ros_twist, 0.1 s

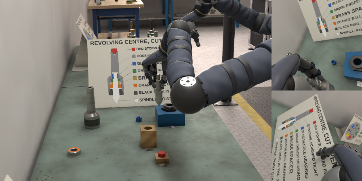R 559 -192 252, 0 0 -100, 100 0 0, 96, tips 15 -12 123, 24 105 124, 6 106 125, -10 40 66, -22 39 60. L 500 180 184, 0 0 -100, -96 29 0, 12, tips 16 -31 124, 24 -58 125, 6 -58 126, -10 -43 56, -22 -42 51. Base. Camera -118 1423 609, 47 -83 -31, -87 -49 -3

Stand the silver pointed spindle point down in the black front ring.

right_twist: {linear: {x: 0.000, y: 0.000, z: 0.000}, angular: {x: 0.00, y: 0.00, z: 0.00}}
right_gripper: {position: 0.096}
right_thumb: {thumb_x: 0.000, thumb_y: 0.000, thumb_z: 0.000}
right_index: {index_x: 0.000, index_y: 0.000, index_z: 0.000}
right_middle: {middle_x: 0.000, middle_y: 0.000, middle_z: 0.000}
right_ring: {ring_x: 0.000, ring_y: 0.000, ring_z: 0.000}
right_little: {little_x: 0.000, little_y: 0.000, little_z: 0.000}
left_twist: {linear: {x: 0.021, y: -0.229, z: -0.024}, angular: {x: 0.01, y: 0.02, z: -0.34}}
left_gripper: {position: 0.000}
left_thumb: {thumb_x: 0.000, thumb_y: 0.000, thumb_z: 0.000}
left_index: {index_x: 0.000, index_y: 0.000, index_z: 0.000}
left_middle: {middle_x: 0.000, middle_y: 0.000, middle_z: 0.000}
left_ring: {ring_x: 0.000, ring_y: 0.000, ring_z: 0.000}
left_little: {little_x: 0.000, little_y: 0.000, little_z: 0.000}
cmd_vel: {linear: {x: 0.000, y: 0.000}, angular: {z: 0.00}}
